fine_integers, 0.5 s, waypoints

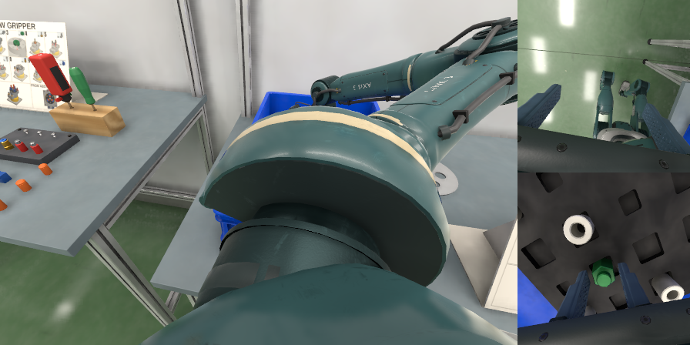R 64 -644 44, 0 -1 -100, -16 -99 1, 40. L 353 220 407, 0 0 -100, 0 -100 0, 110. Base. Head -72 42. Camera 55 -80 474, 23 -71 -67, -95 -31 0
6435,-64449,4448,31205,-2465,-7,3951,35297,22041,40713,31409,6,-21,11000,0,0,0,-12571,7332

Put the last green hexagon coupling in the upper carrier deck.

6477,-64429,4076,31189,-2424,104,0,35294,22061,40709,31409,8,-20,11000,-21,-3,-1,-12550,7327
